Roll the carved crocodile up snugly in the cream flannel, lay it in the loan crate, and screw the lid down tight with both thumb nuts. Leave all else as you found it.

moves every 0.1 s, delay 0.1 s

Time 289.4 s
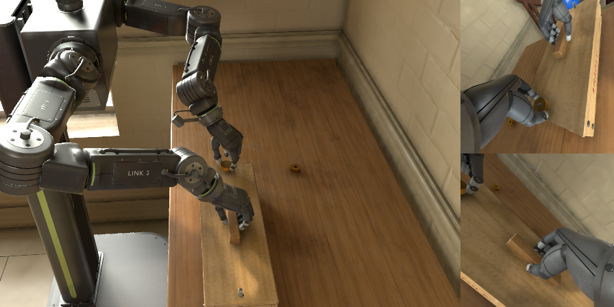C538 R499696440499600502599501517017t513523605i518553605m503553605r489551603l477552591e412625408 L495695487501600500418501558012t512478604i514442606m505463558r492466552l482466547e479644577

Lt495487498i505513497
Lt496486498i504514497
Lt498485498i502514497
Lt500486498i500514497
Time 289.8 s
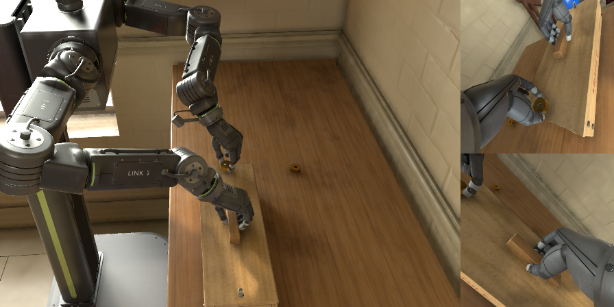C538 R499696440499600502599501517017t513523605i518553605m503553605r489551603l477552591e412625408 L495695487501600500418501558009t503475604i523445606m505463558r492466552l482466548e479644577

Lt496498500i503503500
Lt495501499i504500499
Lt495502499i503498499
Lt500505500i499496500
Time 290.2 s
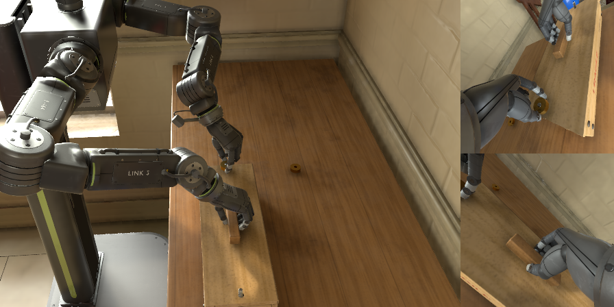C538 R499696440499600502599501517017t513523605i518553605m503553605r489551603l477552591e412625408 L495695487501600500418501558006t497473604i528447606m505463558r492466552l482466548e479644577

Lt507508500i492493500
Lt515508500i486492500
Lt516506500i486495500
Lt511500500i491500500
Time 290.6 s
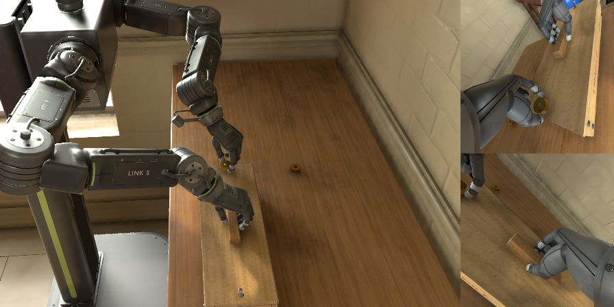C538 R499696440499600502599501517017t513523605i518553605m503553605r489551603l477552591e412625408 L495695487501600500418501558019t510482604i516438606m505463558r492466552l482466548e479644577

Lt505493499i497508499
Lt501487498i500513498
Lt498488498i502513498
hold
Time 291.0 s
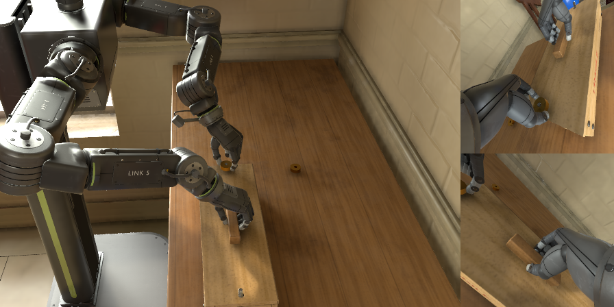C538 R499696440499600502599501517017t513523605i518553605m503553605r489551603l477552591e412625408 L495695487501600500418501558013t513478604i512442606m505463558r492466552l482466548e479644577

Lt497490497i502512497
Lt496489498i503512497
Lt495488498i504512497
Lt495487498i505513497
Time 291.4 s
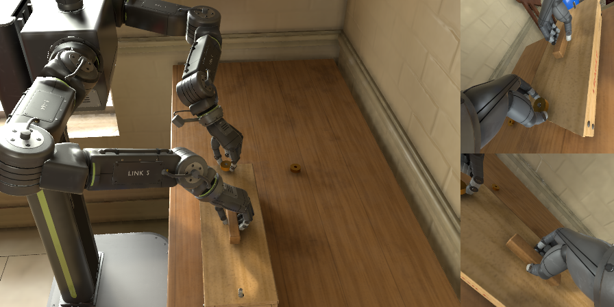C538 R499696440499600502599501517017t513523605i518553605m503553605r489551603l477552591e412625408 L495695487501600500418501558013t510478604i516442606m505463558r492466552l482466548e479644577

L499500502t496486498i505514497
Lt497485498i503514497
Lt499485498i501514497
Lt496497499i503504499
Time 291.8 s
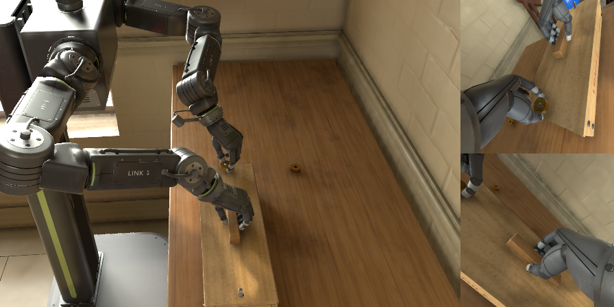C538 R499696440499600502599501517017t513523605i518553605m503553605r489551603l477552591e412625408 L495695487501600500418501558007t501473605i525445606m505463558r492466552l482466548e479644577

Lt495500499i503502499
Lt495502500i504499500
Lt498504500i501498500
Lt505507500i495494500
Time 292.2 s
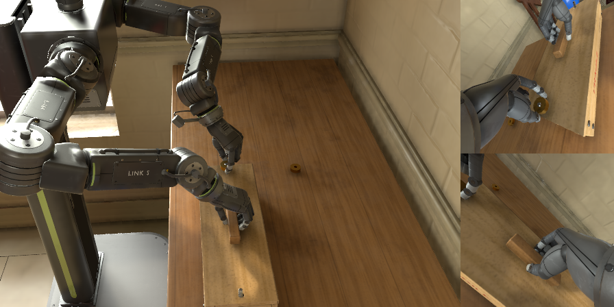C538 R499696440499600502599501517017t513523605i518553605m503553605r489551603l477552591e412625408 L495695487501600500418501558008t496475604i529445606m505463558r492466552l482466548e479644577

Lt512508500i487493500
Lt516507500i484494500
Lt513502500i489498500
Lt507496499i495505499
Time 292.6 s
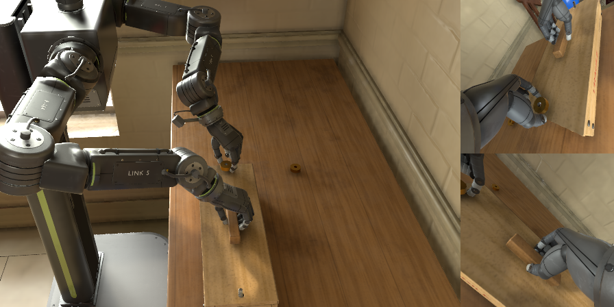C538 R499696440499600502599501517017t513523605i518553605m503553605r489551603l477552591e412625408 L495695487501600500418501558019t512482604i513438606m505463558r492466552l482466548e479644577

Rt501522493m499498500r501495498 Lt503489498i500511498
Lt500487498i501513498
Lt498489498i502512498
Lt497490498
Lt497489497i503512497
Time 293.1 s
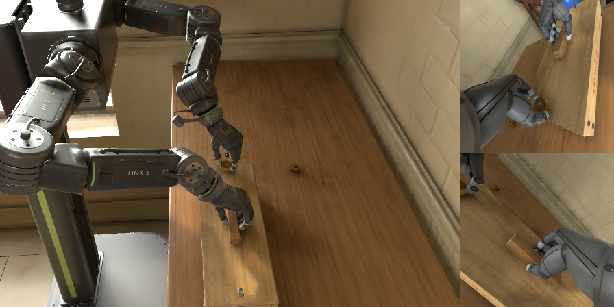C538 R499696440499600502599501517017t513523605i518553605m502553605r489551603l477552591e412625408 L495695487501600500418501558013t513478604i513441606m505463558r492466552l482466548e479644577

Lt496489497i504513497
Lt495488498i505513497
Lt495487498i505514497
Lt496486498i503515497
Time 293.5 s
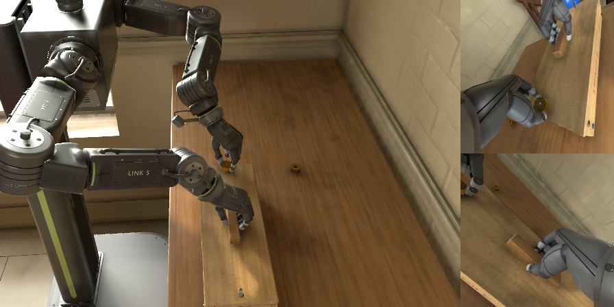C538 R499696440499600502599501517017t513523605i518553605m502553605r489551603l477552591e412625408 L495695487501600500418501558012t508477604i519442606m505463558r492466552l482466548e479644577

Lt498485498i501515497
hold
Lt496498500i503503499
Lt495502500i504500499
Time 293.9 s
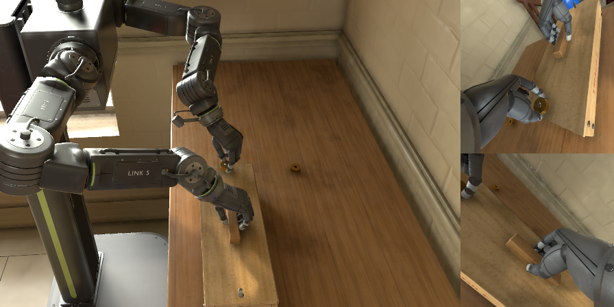C538 R499696440499600502599501517017t513523605i518553605m502553605r489551603l477552591e412625408 L495695487501600500418501558006t500472604i525446606m505463558r492466552l482466548e479644577

Lt496503500i503499499
Lt501506500i498496500
Lt509508500i491493500
Lt515508500i485493500
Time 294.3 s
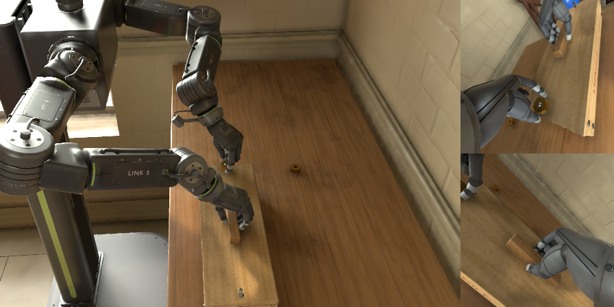C538 R499696440499600502599501517017t513523605i518553605m502553605r489551603l477552591e412625408 L495695487501600500418501558011t498476605i527443606m505463558r492466552l482466548e479644577

Lt515505500i486496500
Lt509499499i492502500
Lt504491498i498509499
Lt501487498i501513498
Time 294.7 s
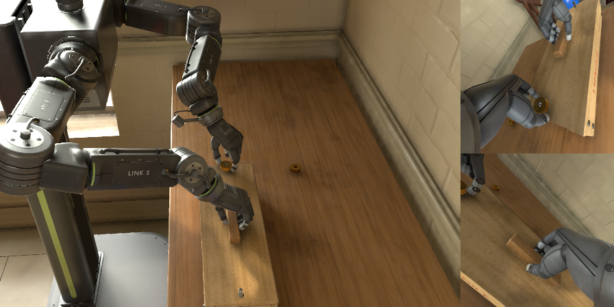C538 R499696440499600502599501517017t513523605i518553605m502553605r489551603l477552591e412625408 L495695487501600500418501558016t514479604i512440606m505463558r492466552l482466548e479644577

Lt498489498i502513498
Rt501522492r501496498 Li502512497
Rm501497498 Lt497490497i503512497
Lt497489498i504512497
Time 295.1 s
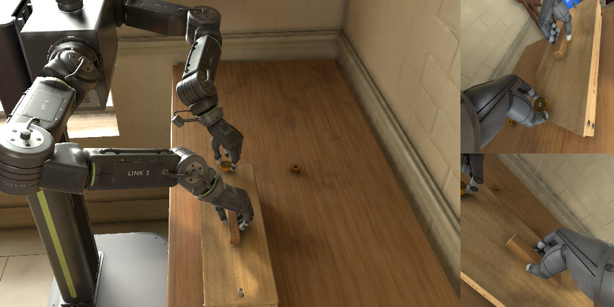C538 R499696440499600502599501517017t513523605i518553605m503553605r490551602l477552591e412625408 L495695487501600500418501558013t512478604i513442606m505463558r492466552l482466548e479644577

Lt496488498i505513497
Lt495487498i504513497
Rm500497499r500497499 Lt496486498i503514497
Lt497486498i502515497
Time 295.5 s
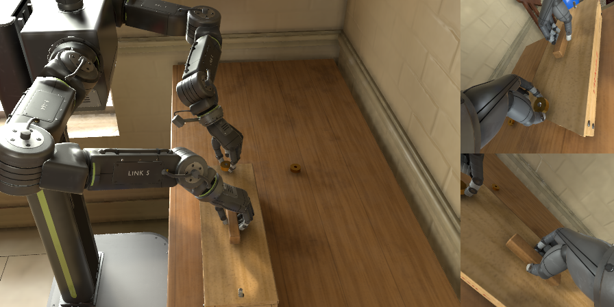C538 R499696440499600502599501517017t513523605i518553605m503553605r490552602l477552591e412625408 L495695487501600500418501558010t504475605i522443606m505463558r492466552l482466548e479644577

Lt500486498i501515496
Lt496497499i504505499
Lt495501500i503501499
Lt495502500i503499500
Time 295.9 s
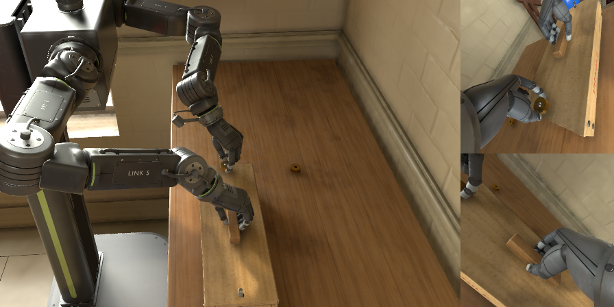C538 R499696440499600502599501517017t513523605i518553605m503553605r490552603l477552591e412625408 L495695487501600500418501558006t499473604i528446606m505463558r492466552l482466548e479644577

Lt499504500i500497500
Lt506507500i494494500
Lt513508500i487493500
Lt516507500i485494500
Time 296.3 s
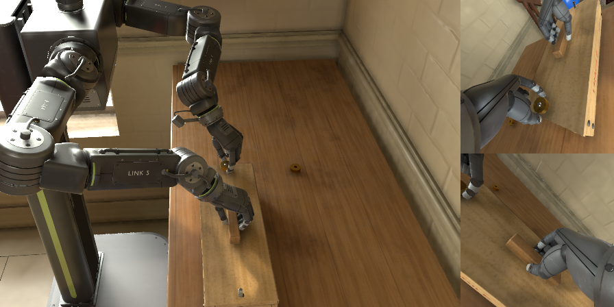C538 R499696440499600502599501517017t513523605i518553605m503553605r490552603l477552591e412625408 L495695487501600500418501558015t503479605i522440606m505463558r492466552l482466548e479644577

Lt512501499i490499499
Lt506494499i496506499
Lt502488498i500512498
Lt500488498i501513498
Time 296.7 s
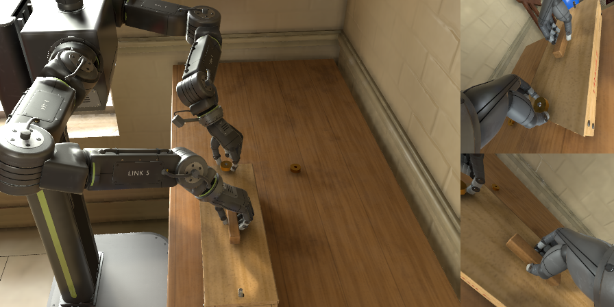C538 R499696440499600502599501517017t513524605i518553605m503553605r490552603l477552591e412625408 L495695487501600500418501558013t513478604i512441605m505463558r492466552l482466548e479644577

Lt498490498
Lt497490498i502512498
Lt496489497i503512497
Lt496488497i505513497
Lt495487498i505513497
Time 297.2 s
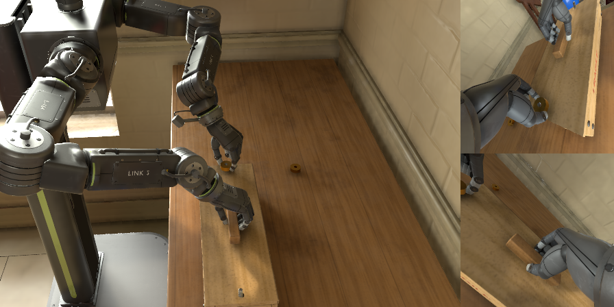C538 R499696440499600502599501517017t513524605i518553605m503553605r490552603l477552591e412625408 L495695487501600500418501558013t510478604i515442606m505463558r492466552l482466548e479644577

Lt496486498i505514497
Lt497486498i503515497
Lt498485498
Li498514496
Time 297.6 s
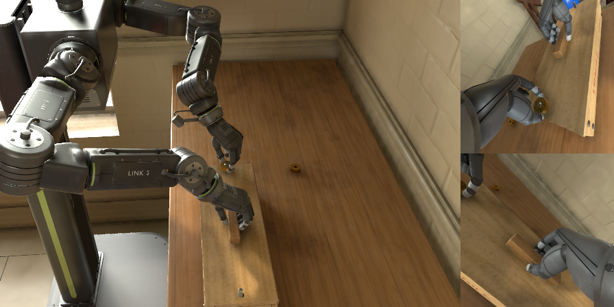C538 R499696440499600502599501517017t513524605i518553605m503553605r490552603l477552591e412625408 L495695487501600500418501558008t502474604i524445606m505463558r492466552l482466548e479644577

Lt495499499i503503499
Lt495502500i505500500
Lt497504500i503499500
Lt503507500i497495500
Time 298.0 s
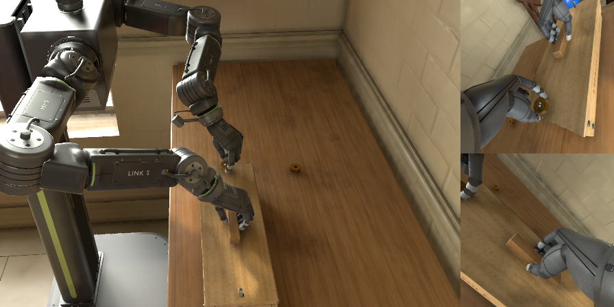C538 R499696440499600502599501517017t513523605i518553605m503553605r490552603l477552591e412625408 L495695487501600500418501558009t496475604i529445606m505463558r492466552l482466548e479644577

Lt511508500i489493500
Lt515507500i484493500
Lt513503500i487497500
Lt508497499i493503499
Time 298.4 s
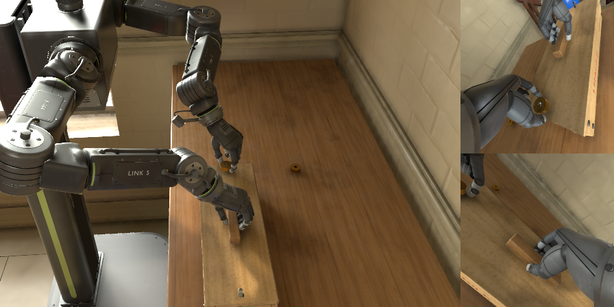C538 R499696440499600502599501517017t513523605i518553605m503553605r490552603l477552591e412625408 L495695487501600500418501558019t511482604i514438606m505463558r492466552l482466548e479644577

Lt503491498i499510498
Lt501487498i501514498
Lt498489498i502513498
Lt498490498
Lt497490498i503512497
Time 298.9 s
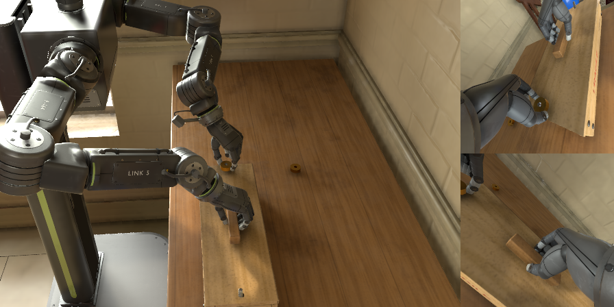C538 R499696440499600502599501517017t513524605i518553605m503553605r490552603l477552591e412625408 L495695487501600500418501558013t512478604i512441606m505463558r492466552l482466548e479644577

Lt496489498i504513497
Lt495488498i505513497
Lt495487497i505514496
Lt496486497i504515496
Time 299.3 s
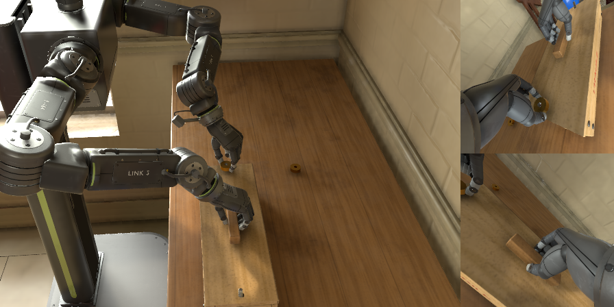C538 R499696440499600502599501517017t513523605i518553605m503553605r490552603l477552591e412625408 L495695487501600500418501558011t505476604i520443606m505463558r492466552l482466548e479644577

Lt498486498i502515497
Lt500486499i500515497
Lt496498500i503504499
Lt495501500i504501499
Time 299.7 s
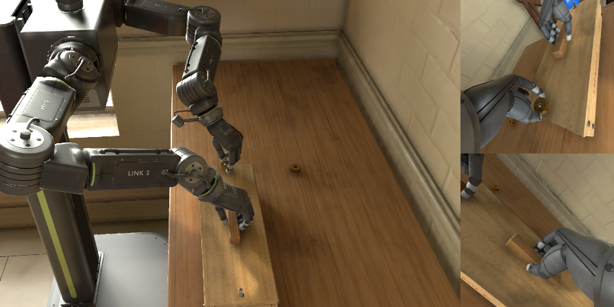C538 R499696440499600502599501517017t513523605i518553605m503553605r490552603l477552591e412625408 L495695487501600500418501558005t500472604i527446606m505463558r492466552l482466548e479644577

Lt495503499i503499499
Lt500505500i499496500
Lt508508500i492493500
Lt515508500i486493500
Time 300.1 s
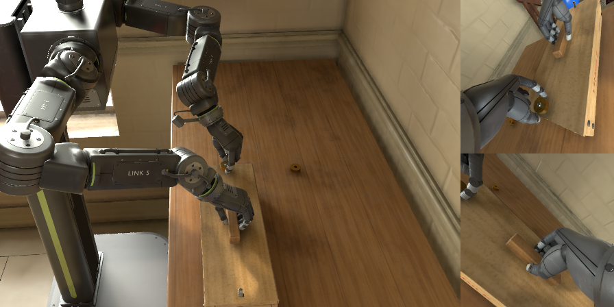C538 R499696440499600502599501517017t513523605i518553605m503553605r490552603l477552591e412625408 L495695487501600500418501558012t499477604i526442605m505463558r492466552l482466548e479644577

Lt516506500i485495500
Lt511500500i491501500
Lt505493499i497507499
Lt501487498i501513498
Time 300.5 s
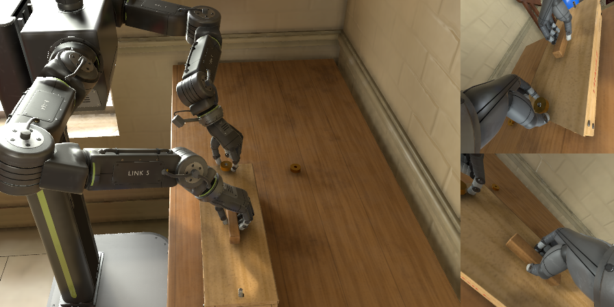C538 R499696440499600502599501517017t513523605i518553605m503553605r490552603l477552591e412625408 L495695487501600500418501558016t514480604i512440605m505463558r492466552l482466548e479644577

Lt498488498i502513498
Lt497489498
Li502512497
Lt496489497i503512497
Lt495488497i504513497
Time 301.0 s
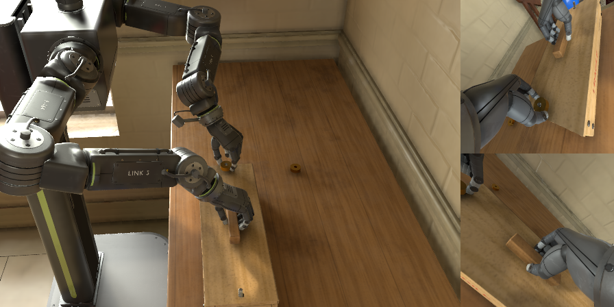C538 R499696440499600502599501517017t513524605i518553605m503553605r490552603l477552591e412625408 L495695487501600500418501558013t513478604i513441606m505463558r492466552l482466548e479644577

Lt495487498i505513497
Lt495486498i504514497
Lt497485498i503515497
Li501515497
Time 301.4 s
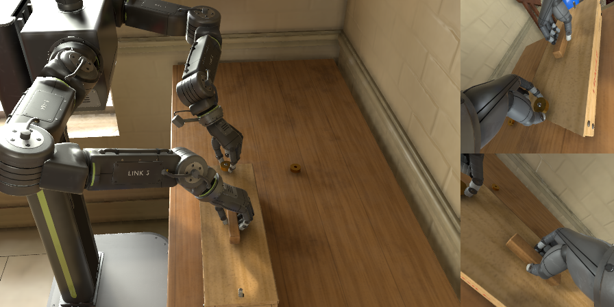C538 R499696440499600502599501517017t513524605i518553605m503553605r490552603l477552591e412625408 L495695487501600500418501558009t503475605i523444606m505463558r492466552l482466548e479644577

Lt495497499i503505499
Lt495500500i503502499
Lt495502500i504500499
L498500501t498503500i501498500
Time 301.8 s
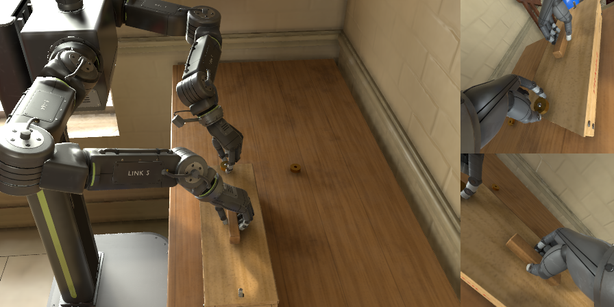C538 R499696440499600502599501517017t513523605i518553605m503553605r490552603l477552591e412625408 L495695487501600500418501558006t498473604i528446606m505463558r492466552l482466548e479644577

Lt505506500i495494500
Lt512508500i488492500
L499499501t516507500i484494500
Lt513503500i489499500
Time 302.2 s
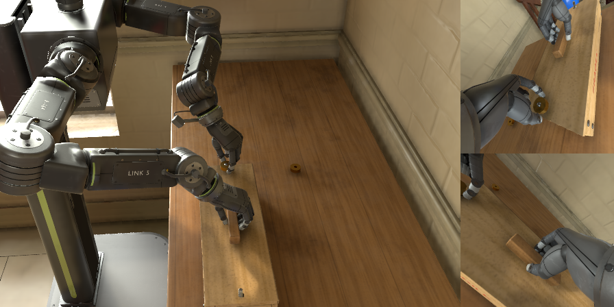C538 R499696440499600502599501517017t513524605i518553605m503553605r490552603l477552591e412625408 L495695487501600500418501558018t507481605i518438606m505463558r492466552l482466548e479644577

Lt507496499i495505499
Lt503490498i500511498
Lt500487497i501513498
Lt498489498
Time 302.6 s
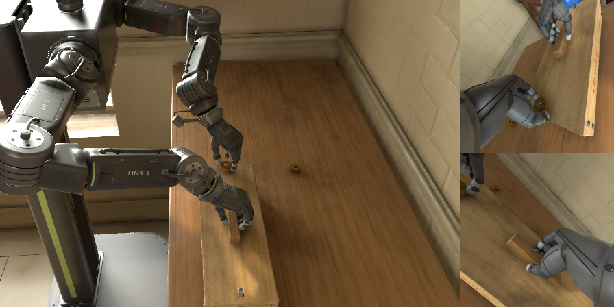C538 R499696440499600502599501517017t513524605i518553605m503553605r490552603l477552591e412625408 L495695487501600500418501558013t514478604i512441605m505463558r492466552l482466548e479644577

Lt497490498i502512498
Lt496489498i503512497
Li505513497
Lt495488498i505513497
Lt495486498i504514497
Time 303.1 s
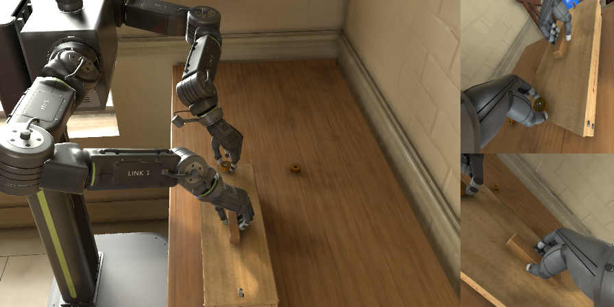C538 R499696440499600502599501517017t513523605i518553605m503553605r490552603l477552591e412625408 L495695487501600500418501558012t509477604i518442606m505463558r492466552l482466548e479644577

Lt496486498i503514497
Lt498485498i501515497
hold
Lt496498499i503503499
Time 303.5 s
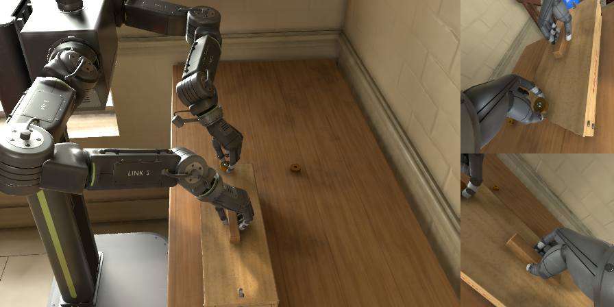C538 R499696440499600502599501517017t513523605i518553605m503553605r490552603l477552591e412625408 L495695487501600500418501558007t501473605i525445606m505463558r492466552l482466548e479644577

Rr500498499 Lt494502499i504500499
Lt496503500
Lt501506500i498496500
Lt509508500i491493500
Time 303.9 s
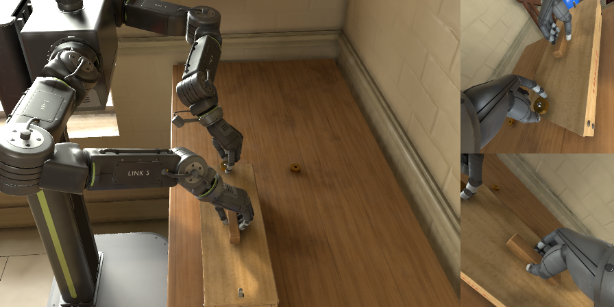C538 R499696440499600502599501517017t513524605i518553605m503553605r489552602l477552591e412625408 L495695487501600500418501558009t496476604i528445605m505463558r492466552l482466548e479644577

Lt515507500i485493500
Lt515505500i486496500
Lt510499500i493502500
Lt504492499i498509499
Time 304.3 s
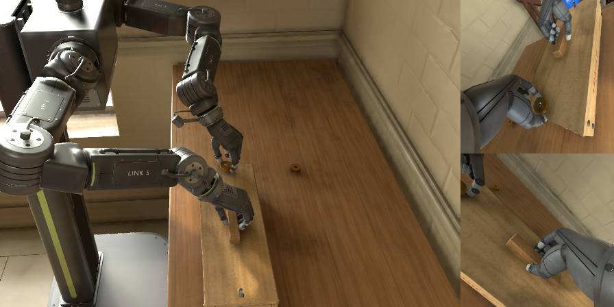C538 R499696440499600502599501517017t513524605i518553605m503553605r489552602l477552591e412625408 L495695487501600500418501558019t512482604i513438606m505463558r492466552l482466548e479644577

Lt501487498i501513498
Lt498489498i502513498
Li502512497
Lt497490497i502512497
Lt496489497i503512496
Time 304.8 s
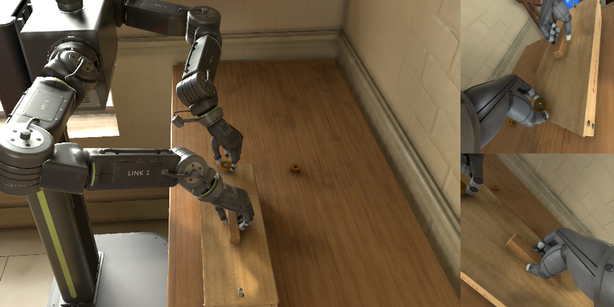C538 R499696440499600502599501517017t513524605i518553605m503553605r489552602l477552591e412625408 L495695487501600500418501558013t513478604i513442606m505463558r492466552l482466548e479644577

Lt495488498i505513497
Lt495487498i505513497
Lt496486498i505514497
Lt497485498i502515497
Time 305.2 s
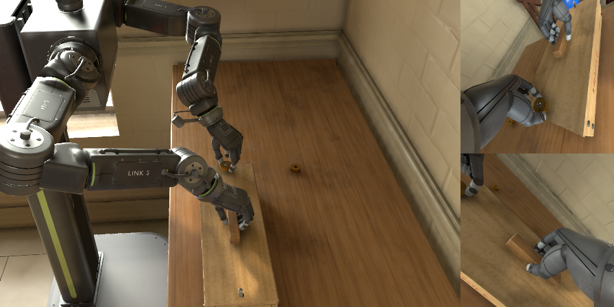C538 R499696440499600502599501517017t513524605i518553605m503553605r489552602l477552591e412625408 L495695487501600500418501558011t506476605i520442606m505463558r492466552l482466548e479644577

Li500515497
Lt496497500i503504500
Lt495501499i503501499
Lt495502500i504499499
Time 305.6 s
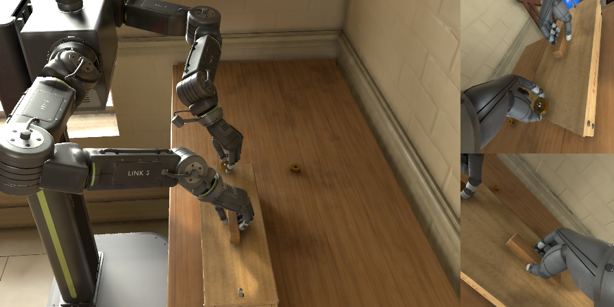C538 R499696440499600502599501517017t513524605i518553605m503553605r489552602l477552591e412625408 L495695487501600500418501558006t499473604i527446606m505463558r492466552l482466548e479644577

Lt499504500i500497499
Lt506507500i494494500
Lt514508500i487493500
Lt516507499i485494500
